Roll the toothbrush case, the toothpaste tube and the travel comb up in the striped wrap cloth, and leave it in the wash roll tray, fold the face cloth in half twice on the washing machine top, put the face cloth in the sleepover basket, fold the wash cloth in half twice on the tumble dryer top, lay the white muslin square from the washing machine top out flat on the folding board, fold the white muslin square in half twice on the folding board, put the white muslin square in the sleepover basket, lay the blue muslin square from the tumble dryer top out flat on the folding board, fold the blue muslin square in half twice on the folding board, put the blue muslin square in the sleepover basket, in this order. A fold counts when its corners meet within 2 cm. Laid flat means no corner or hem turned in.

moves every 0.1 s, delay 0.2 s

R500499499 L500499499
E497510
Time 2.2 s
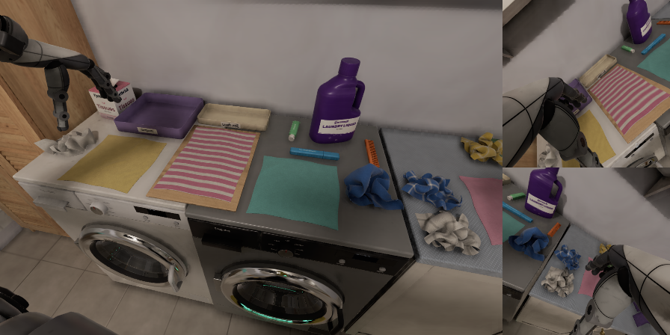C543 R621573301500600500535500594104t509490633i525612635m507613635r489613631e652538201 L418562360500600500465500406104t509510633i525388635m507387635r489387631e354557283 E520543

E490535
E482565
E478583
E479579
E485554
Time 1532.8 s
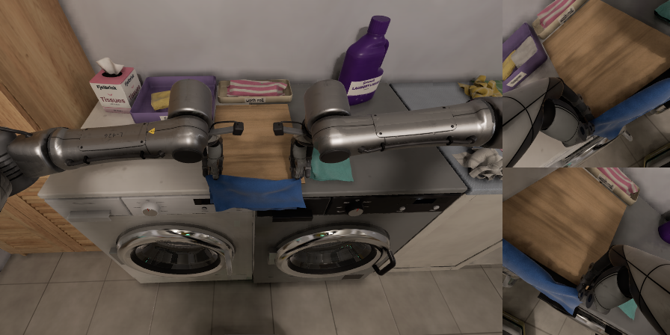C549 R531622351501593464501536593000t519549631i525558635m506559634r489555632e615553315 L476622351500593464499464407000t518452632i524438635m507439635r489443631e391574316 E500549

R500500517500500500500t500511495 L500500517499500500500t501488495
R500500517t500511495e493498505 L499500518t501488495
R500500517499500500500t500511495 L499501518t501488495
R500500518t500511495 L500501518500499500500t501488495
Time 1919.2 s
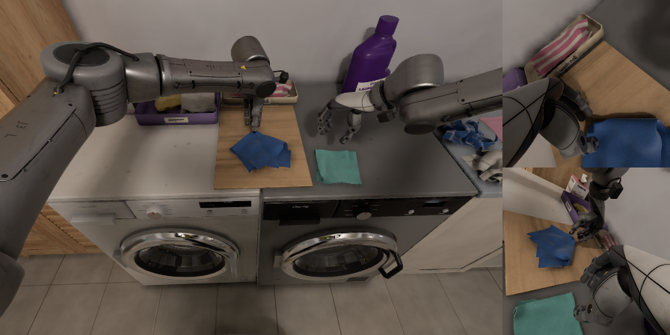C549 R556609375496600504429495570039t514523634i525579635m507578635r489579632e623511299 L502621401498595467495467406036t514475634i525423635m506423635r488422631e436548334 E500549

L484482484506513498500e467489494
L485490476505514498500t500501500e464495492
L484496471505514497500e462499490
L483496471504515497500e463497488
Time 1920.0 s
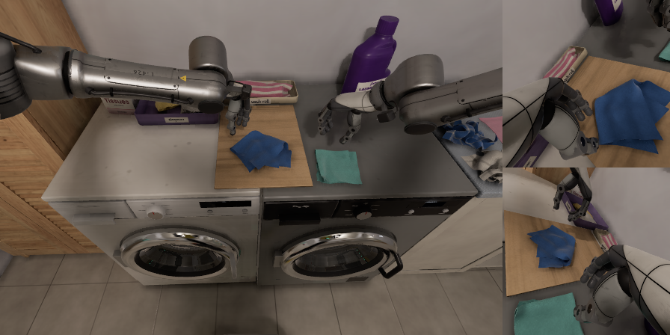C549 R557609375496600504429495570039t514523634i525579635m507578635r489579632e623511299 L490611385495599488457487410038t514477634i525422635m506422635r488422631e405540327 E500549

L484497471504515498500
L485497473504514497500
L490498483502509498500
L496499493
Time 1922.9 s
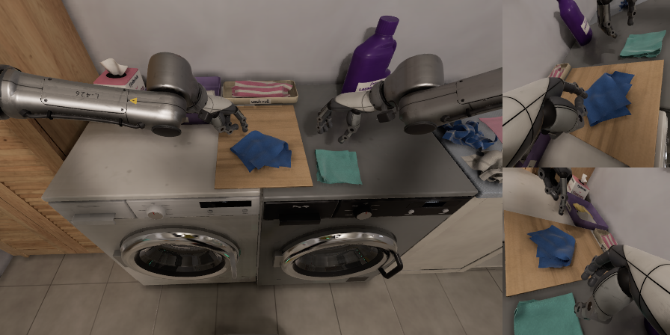C549 R557609375496600504429495570041t516533635i526593636m507588638r489583632e623511299 L482609371498600497435497424000t527415602i531381631m506456571r489460563e386540317 E500549

Rt509539472i501525482m498537480r494547475
Rt504515487i501510491r496525481
Ri501504497m500501499
Rt500498501i501494506m500472516r500492507
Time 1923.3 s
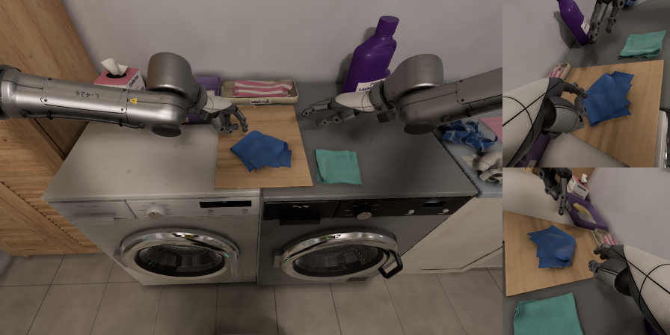C549 R557609375496600504429495570036t530601604i528649611m505658618r482650612e623511299 L482609371498600497435497424000t527415602i531381631m506456571r489460563e386540317 E500549

Rt499493501i502482515m501414512r503446524
Rt498488499i503478517m501391468r507398500
Rt498487499i502477514m501422439r507403448
Rt498490500m501472447r504446437
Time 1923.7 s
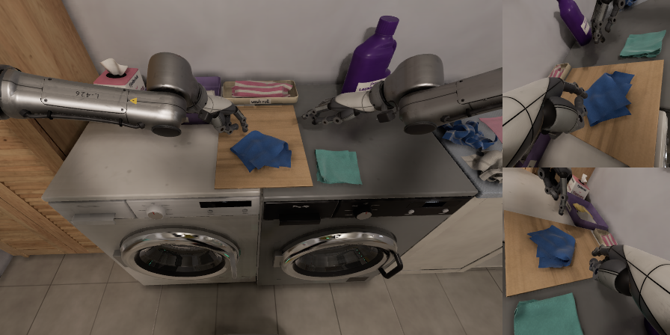C549 R557609375496600504429495570002t529599603i530639619m505594636r483618629e623511299 L482609371498600497435497424000t527415602i531381631m506456570r489460563e386540317 E500549

Ri499490504
Rt500497500m500500494r501500491
Rt500497501r500501494
R497504496500498499500t499498502e498504504 L499503496501503500500
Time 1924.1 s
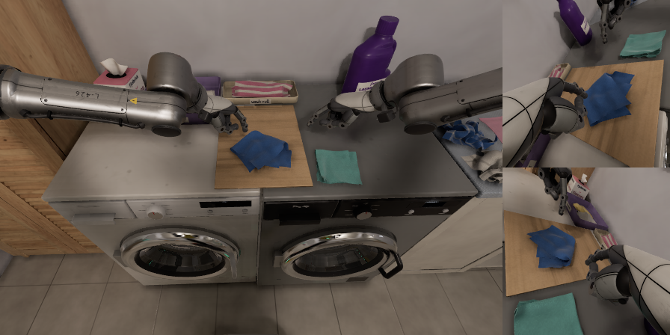C549 R557609375496600504429495570000t528588602i531619630m506542576r489540568e623511299 L482609371498600497435497424000t527415602i531381631m506456570r489460563e386540317 E500549

R494511490500493498500t500498501e494504508 L499511491501509499500
R491517486499489498500t500499500m500500497e488502513 L499517488501513499500
R490519485498487498500e483496515 L498518487501515499500
R489520485498488498500t500499500e475492519 L498518486501515498500
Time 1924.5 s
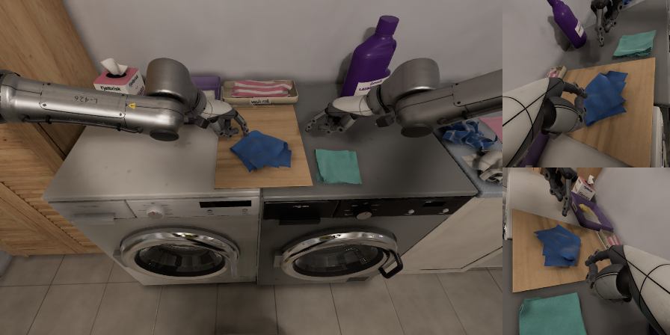C549 R555613373498600503424496565000t527586602i531618631m505542575r489541563e623512300 L482612369498600498429498430000t527415602i531381631m506456570r489460563e385542316 E500549

R489520488499488498500m501500497e479498518 L498519486501515498500
R487519491500487498500e492516514 L500519488500515499500
R484519494500486499500e502532512 L503520491500514499500
R486519497500489500500m500500497 L505521494500510500500
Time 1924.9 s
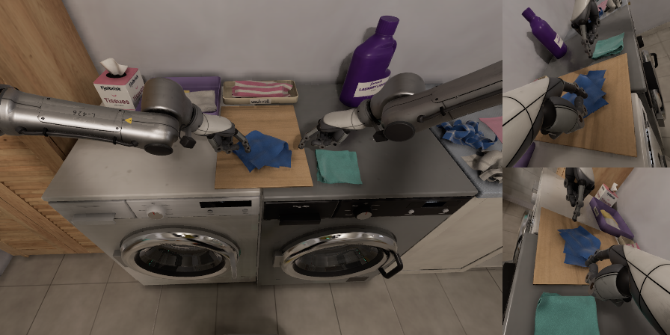C549 R551621368500600501413499550000t527586601i531618631m506542573r489541563e617511306 L481620363500600500415500448000t527415602i531381631m506456570r489460563e383545314 E500549

R490520498500493500500 L504522496500506500500
R494517498 L501517497
R497508498500499500500 L499508498
Rm500500498
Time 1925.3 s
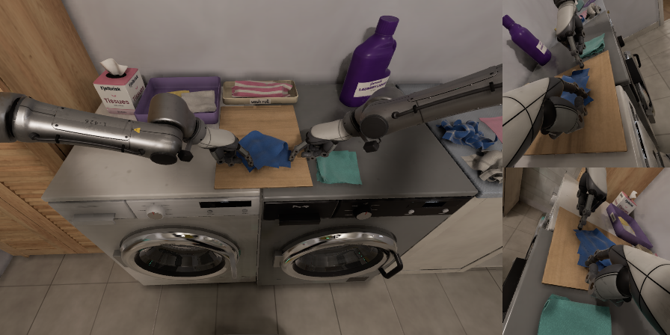C549 R546630367500600501407500537000t527586602i531618631m505542572r489541563e616522310 L483630361500600500409500459000t527415602i531381631m506456570r489460563e384548316 E500549

hold
hold
Rm501500498
hold
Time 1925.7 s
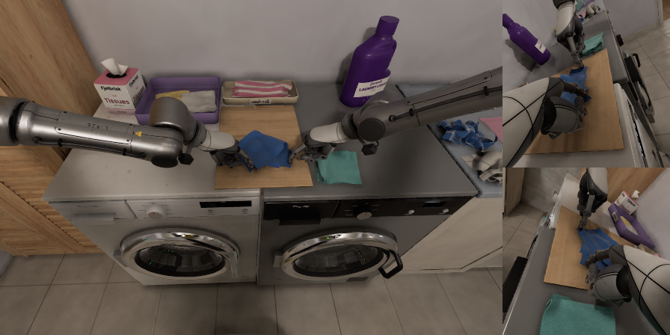C549 R546631367500600501407500537000t527585602i531618631m505542572r489541563e616524311 L483631361500600500409500459000t527415602i531381631m506456570r489460563e384549316 E500549

R500499499
hold
R500499498
R500499498
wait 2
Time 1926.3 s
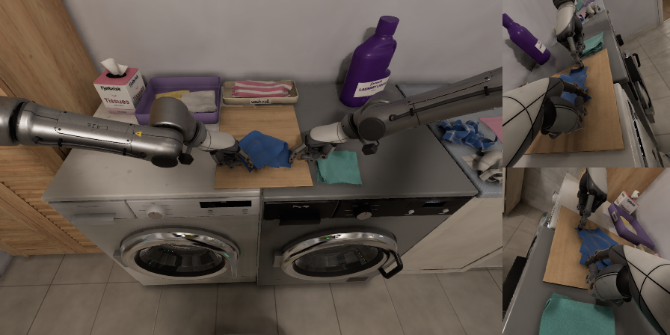C549 R546631367500600501407500537000t527585602i531618631m506543571r489541563e617524311 L483631361500600500409500459000t527415602i531381631m506456570r489460563e384549316 E500549

R499500498 L500500499
R499501498 L500502499
R499502498 L500502499
R500502499 L500502499
R500502499 L500502499
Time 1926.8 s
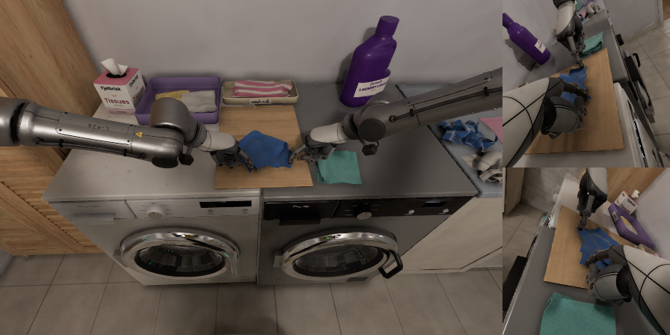C549 R546632367500600501407500537000t527585602i531618631m506543571r489541563e617524311 L483632361500600500409500459000t527415602i531381631m506456570r489460563e384550316 E500549

R499502498 L500502498
R499502498 L500502499
hold
Ri501500501
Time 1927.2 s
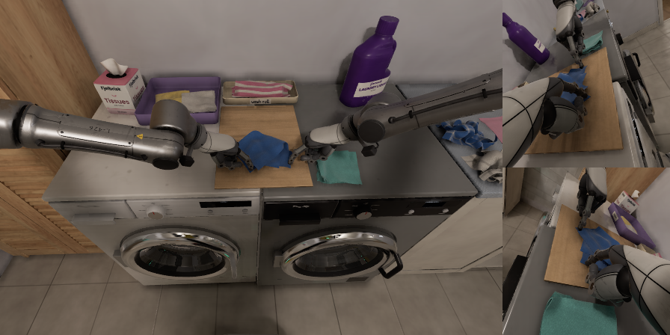C549 R546632368500600501407499537000t527585602i531619631m506543571r489541563e617525311 L483632361500600500409500459000t527415602i531381631m506456570r489460563e385551316 E500549

R500501499 Li500501501
L499500499
hold
R500501498
Ri500498500 Li499502500
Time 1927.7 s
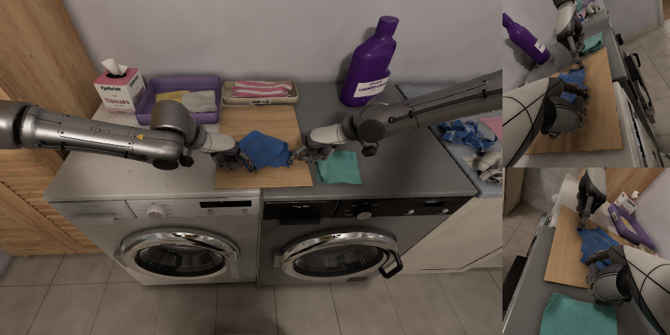C549 R546632368499600501407499537000t527585602i531620631m506543571r489541563e617526311 L483633362501600500409501459000t527415602i531381631m506456570r489460563e384551316 E500549

hold
hold
R499500498i500497501 L501500499
R496500498 L502500499i499502501
R494501498 L502500499i500502501
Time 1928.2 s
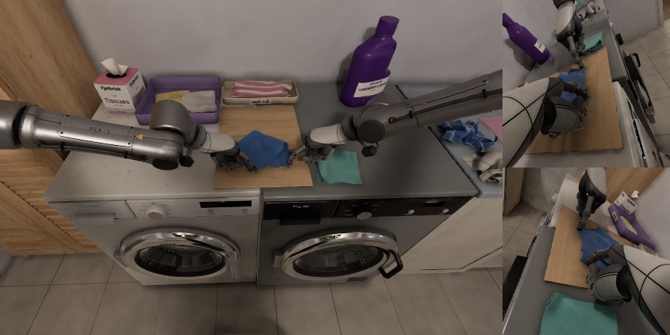C549 R546632368499600501407499537000t527585602i531620630m506543571r489541563e617525311 L483633361501600500409501459000t527415602i531381630m506456570r489460563e384551316 E500549

R494501498i500498501 L502501499
R494501497 L503501499
R494501497 L503500498
R494501498 L503501498
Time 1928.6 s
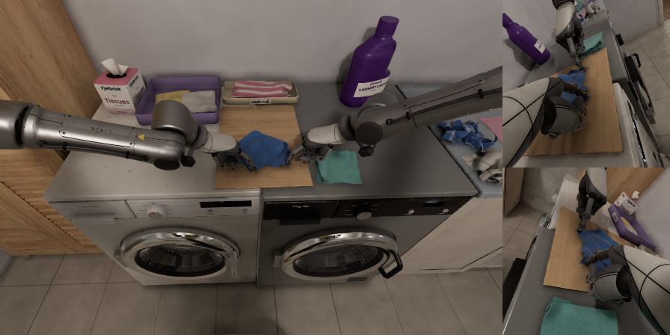C549 R544632368499600501407499537000t527585602i531618631m506543571r489541563e615524312 L484633362501600500409501459000t527415602i530382631m506456570r489460563e385551316 E500549

R494501498i500500501 L503501499
R493501497 L503500499
R493501497 L503500499
R494501498i500499500 L503501499i501500500
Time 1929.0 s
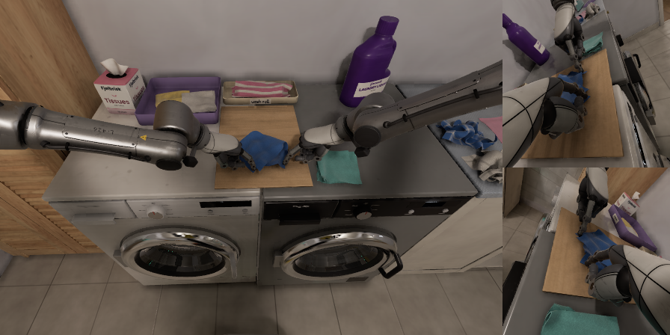C549 R542632367499600501407499537000t527585602i531618632m506543571r489541563e613523314 L485632361501600500409501459000t527415602i531382631m506456570r489460563e386552317 E500549

R494501498 L503501499
R494501498i500500499 L503501498i501499500
R494500497 L503500498
R495500497
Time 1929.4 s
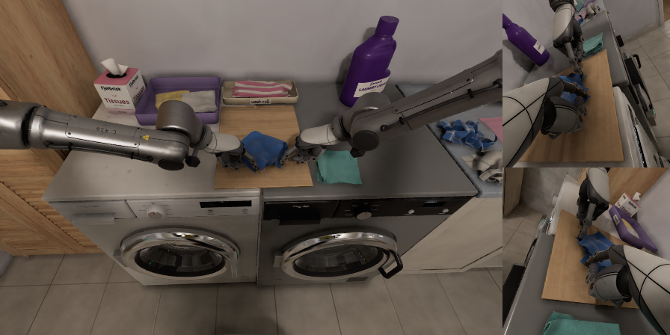C549 R539632367499600501407499537000t527585602i531618632m506543571r489541563e609520315 L486633361501600500409501459000t527415602i531382631m506456570r489460563e386552317 E500549

L502501499
L501501499
R499501498 Li500501501
Ri501500500
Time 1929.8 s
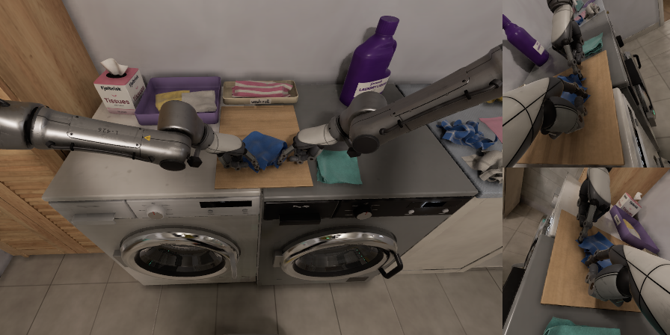C549 R538632367500600501407500537000t527585602i531618631m506543571r489541563e607519316 L487633361501600500409501459000t527415602i532381631m506456570r489460563e387553317 E500549

hold
Li499501500
R500500497 L500501499
R502501498 L501501499
R504501498 L502500498
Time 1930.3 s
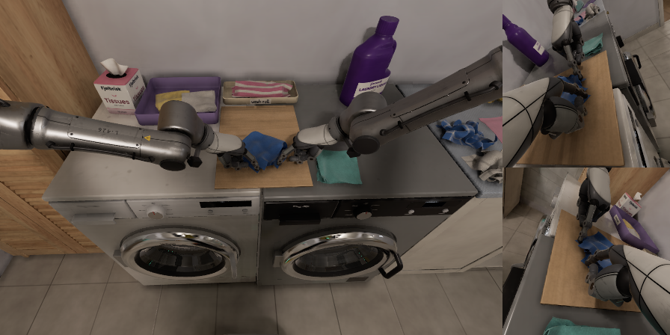C549 R538632367500600501407499537000t527585602i531619631m506543571r489541563e607519316 L487632361501600500409501459000t527415602i531381631m506456570r489460563e387553317 E500549

R504500498i499499501 L502500498
R505500498 L503501499
R505501498 L503501499
R505501498i499497501 L503500498
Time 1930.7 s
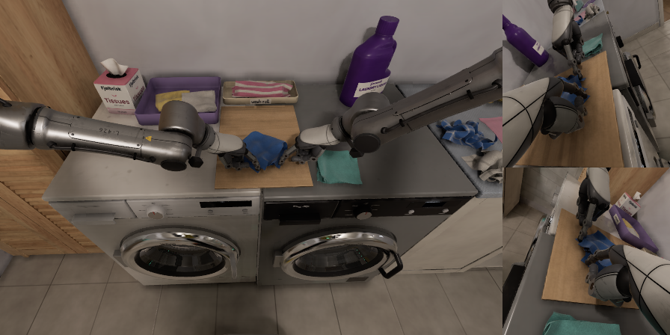C549 R540632367500600501407499537000t527585602i532620631m506543571r489541563e608519316 L488632361501600500409501459000t527415602i530381631m506456570r489460563e388553318 E500549

R504501499 Li501501500
R505501499i499496502 L502501499
R505500499i499496502 L503501499
R506501499 L503500498
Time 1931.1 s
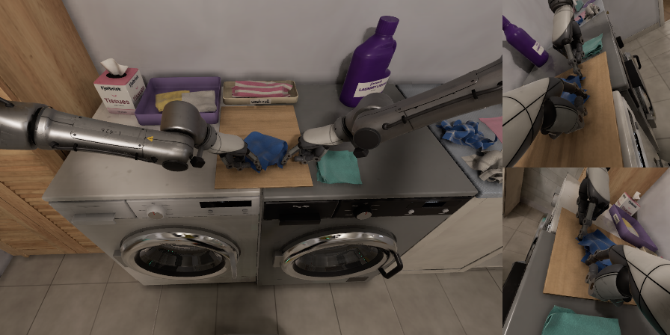C549 R542632367499600501407499537000t527585602i531620630m506543571r489541563e612522314 L489632361501600500409501459000t527415602i531381631m506456570r489460563e388553318 E500549

R505501499i499495502 L503500498
R505501499 Li501500500
R505501499i499495501 L502501499
R504501499 L502501499
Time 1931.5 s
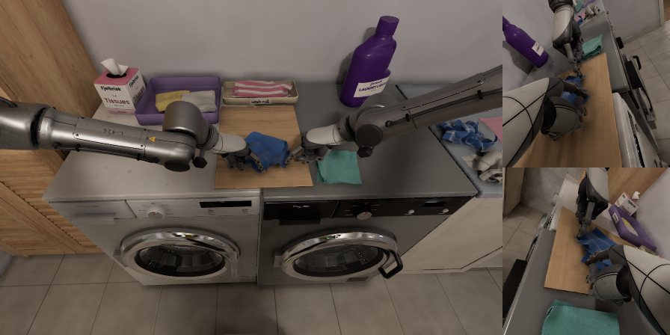C549 R544632367499600501407499537000t527585602i531620631m506543571r489541563e615524312 L490632361501600500409501459000t527415602i531382631m506456570r489460563e389554319 E500549

R503501499i500495501 L501500499
hold
hold
hold
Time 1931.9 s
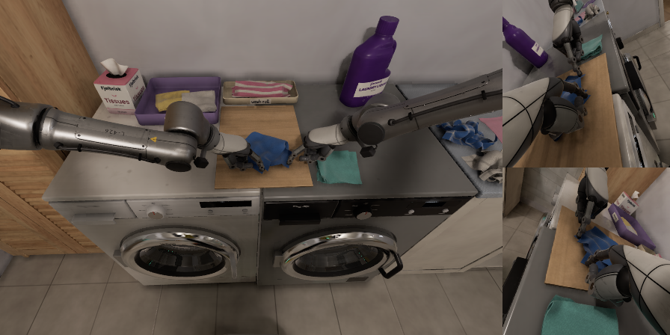C549 R545632367499600501407499537000t527585602i531618631m506543571r489541563e616525311 L491633361501600500409501459000t527415602i532381631m506456570r489460563e389554319 E500549

L501500498i500500501
R500500498 L503500498
R500500497i500497501 L504500498i499501501
R500501497i500498501 L505501497i499501500
L505501497
R500501497 L505500497
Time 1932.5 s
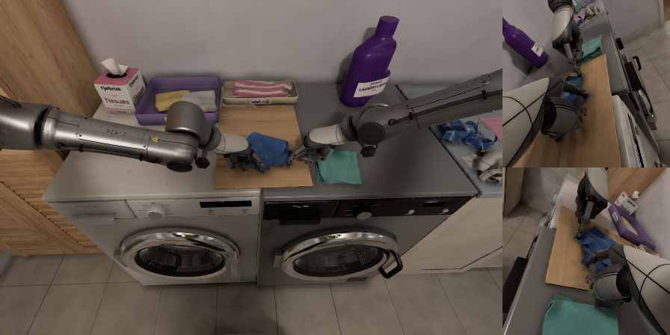C549 R545632367499600501407499537000t527585602i531617631m506543571r489541563e617525311 L492632360501600500409501459000t527415602i531381631m506456570r489460563e390554319 E500549

Ri500499501 L505500497
R500500497 L505501497
L504501497i501501500
L504500497
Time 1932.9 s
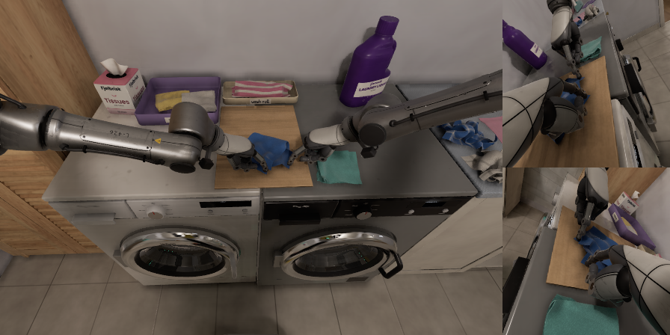C549 R545632367499600501407499537000t527585602i531618631m506543571r489541563e617524311 L494632359501600500409501459000t527415602i530381631m506456570r489460563e391555320 E500549

R500501497 L504501497
Ri501499501 L504501498
R500500497 L504500498
L505500497
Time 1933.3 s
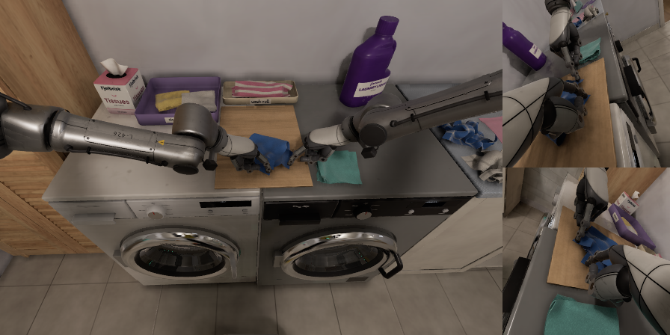C549 R546632366499600501407499537000t527585602i530619631m506543571r489541563e617524311 L496633359501600500409501459000t527415602i531382631m506456570r489460563e392556320 E500549

Ri501498500 L505501497
R499501497i501497500 L505501497
R499500497i501498500 L503500498
Ri500498500
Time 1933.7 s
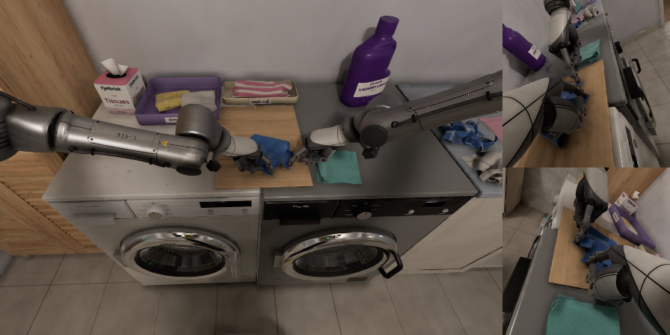C549 R546632366499600501407499537000t527585602i531619632m506543571r489541563e617524311 L498633358501600500409501459000t527415602i531382631m506456570r489460563e393557321 E500549

hold
L500500499
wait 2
L498500499
R499501499 L496500498i501500501
R498501499 L494500497
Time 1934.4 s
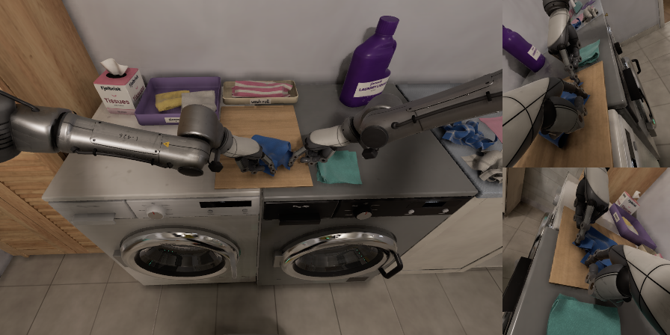C549 R546632365500600501407500537000t527585602i532618631m506543571r489541563e616523311 L499633358501600500409501459000t527415602i531382631m506456570r489460563e394558321 E500549

R498500499 L493500497
R498500499i499500501 L493500498i500503501
R498500499 L493501498
R497501499 L493501498i499504501
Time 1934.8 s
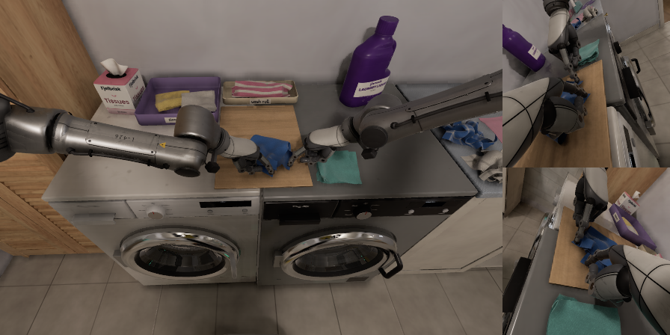C549 R545632366500600501407499537000t527585602i532618631m506543571r489541563e616524311 L497632357501600500409501459000t527415602i532379631m506456570r489460563e392557320 E500549

R497501499 L493500498
R498500499 L492500498i499504501
R498500500 L493501498i499504501
L493501498
